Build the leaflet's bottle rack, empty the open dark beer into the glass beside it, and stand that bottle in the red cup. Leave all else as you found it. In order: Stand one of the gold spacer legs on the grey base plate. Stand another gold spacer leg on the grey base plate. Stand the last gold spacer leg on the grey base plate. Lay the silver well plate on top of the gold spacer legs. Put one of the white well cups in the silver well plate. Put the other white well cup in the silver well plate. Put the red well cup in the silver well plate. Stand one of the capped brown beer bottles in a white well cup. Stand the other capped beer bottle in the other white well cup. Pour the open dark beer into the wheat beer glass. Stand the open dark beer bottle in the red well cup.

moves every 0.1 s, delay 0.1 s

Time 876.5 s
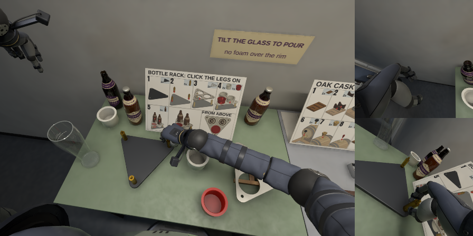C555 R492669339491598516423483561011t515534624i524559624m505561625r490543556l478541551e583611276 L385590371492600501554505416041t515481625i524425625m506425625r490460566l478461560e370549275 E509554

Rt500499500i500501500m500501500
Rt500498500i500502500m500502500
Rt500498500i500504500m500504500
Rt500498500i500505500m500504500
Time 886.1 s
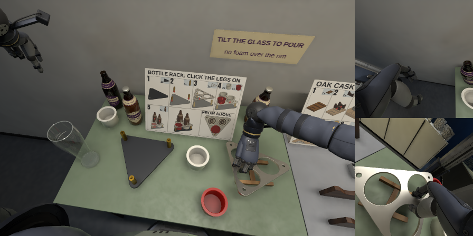C555 R567664315500600502479502402016t516542624i523573629m504574629r489541610l472570609e610582283 L385590371492600501554505416041t515481625i524425625m506425625r490460566l478461560e369549275 E509554

R468480505501518497500e496496505
R465482506502518497500e494498507
R464486507502517497500e491500508
R463490508501517497500e487501510
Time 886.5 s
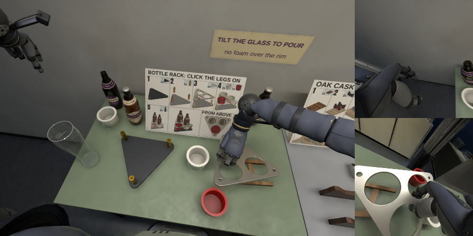C555 R552656318505600504454506412016t516542624i523573629m504574629r489541610l471570609e608580286 L385590371492600501554505416041t515481625i524425625m506425625r490460566l478461560e370549275 E509554

R461493508501518497500e485501511
R459495508501518497500
R458496508501517497500
R459496509502517497500
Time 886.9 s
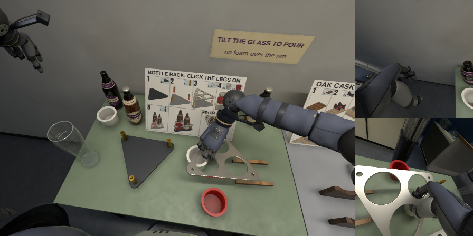C555 R535654321511599504432510427016t516542624i523573629m504574629r489541610l471571609e601581290 L385590371492600501554505416041t515481625i524425625m506425625r490460566l478461560e370549275 E509554

R459495509502518498500
R458495509502518498500e477500512
R457496508501518497500e474499513
R458496508501518497500e474499512
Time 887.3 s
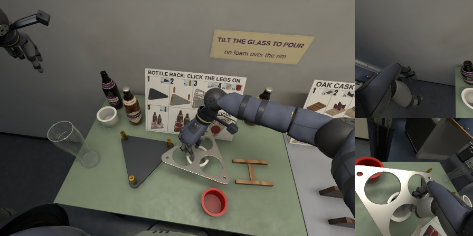C555 R517653326516599503416515448016t516542624i523573629m504574629r489541610l471571609e591583295 L385591371492600501554505416041t515481625i524425625m506425625r490460566l478461560e370549275 E509554

R459497508502517497500e473500511
R460496510502517497500e472498510
R460496509502518498500e471498509
R459496508502518498500e469498508
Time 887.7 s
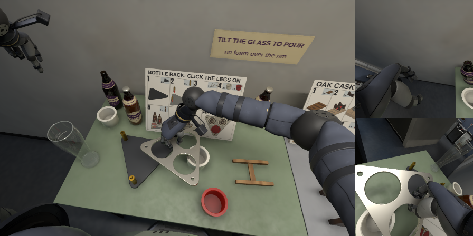C555 R499652330521598500406520473016t516542624i523573629m504575629r489541610l471571609e579583300 L385591371492600501554505416041t515481625i524425625m506425625r490460566l478461560e370549275 E509554

R460498506501517497500e468498506
R463498505501517497500e469497505
R465498506502517497500e471501501
R466498507502518498500e470506498
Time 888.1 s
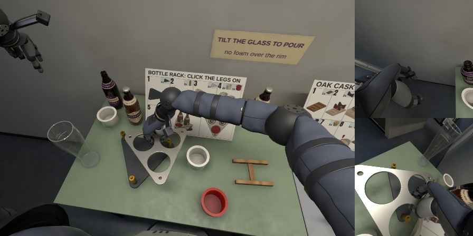C555 R482652333525597496403525499016t516542624i523573629m504575629r489541610l471571609e565582303 L385591371492600501554505416041t515481625i524425625m506425625r490460566l478461560e370549275 E509554

R468499506502518498500
R471501505502517498500
R478506504501513498500
R488514502500507499500
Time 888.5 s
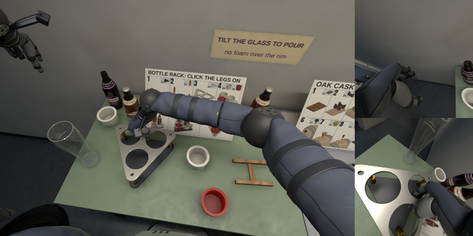C555 R469652335527596492407528525016t517543624i523573629m504575629r489541610l471571609e551583303 L385591371492600501554505416041t515481625i524425625m506425625r490460566l478461560e370549275 E509554

R497514501500503500500
R501506500
R501500499
hold
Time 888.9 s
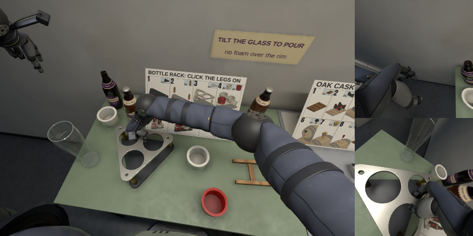C555 R467657336528596491409529529016t517543624i523573629m504575629r489541610l471571609e546585301 L385591371492600501554505416041t515481625i524425625m506425625r490460566l478461560e370549275 E509554

hold
hold
R500501501502498501500
R501504501504497501500e503506498
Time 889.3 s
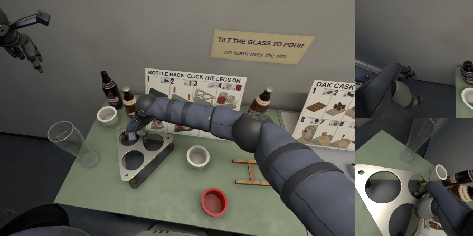C555 R467657336527596492409529529016t517543624i523573629m504575629r489541610l471571609e546585301 L385591371492600501554505416041t515481625i524425625m506425625r490460566l478461560e370549275 E509554

R502506501503498500500e501510495
R502507500502499500500
R501507500
R500506501
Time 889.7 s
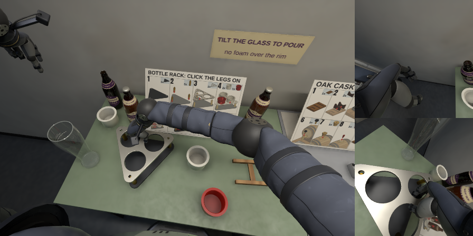C555 R467661336527596497408527527016t517543624i523573629m504574629r489541610l471571609e546589300 L385591371492600501554505416041t515481625i524425625m506425625r490460566l478461560e370549275 E509554

R499505501
R499504501
R499502501
hold
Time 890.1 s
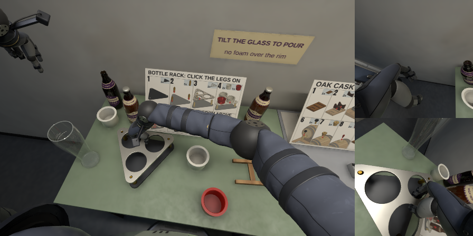C555 R467663337528596497408527527016t517542624i523573629m504574629r489541610l471571609e545590299 L385591371492600501554505416041t515481625i524425625m506425625r490460566l478461560e370549275 E509554

R499499501
hold
R500500501501500500500t501507498i499495500m500496499l501499500
Rt500502499i500498500m500499500
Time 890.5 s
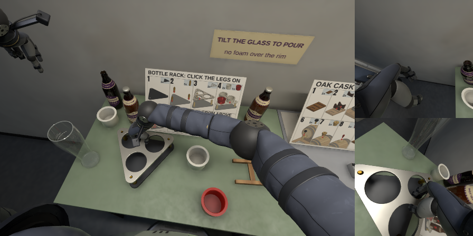C555 R467663337528596497408527527016t517542624i523573629m504574629r489541610l471571609e545590299 L385591371492600501554505416041t515481625i524425625m506425625r490460566l478461560e370549275 E509554

Rt500499500i500501500m500501500l500501500
R500499501t500498500i499502500m500503500l500501500
Rt500497499i499504499m499504499
Rt500497500i499505499m499504499
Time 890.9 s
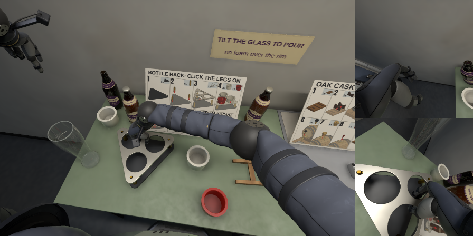C555 R467664337528596498408527527021t517539624i523574629m504576629r489541610l470571609e545590299 L385591371492600501554505416041t515481625i524425625m506425625r490460566l478461560e370549275 E509554

Rt499484500i500505498m501507498r503494480l508473484
Rt499481501i501511498m502514497r502495469l509468470
Rt499475500i501512497m502514497r501499470l507474465
Rt499473500i501516498m501518499r499504480l502492473
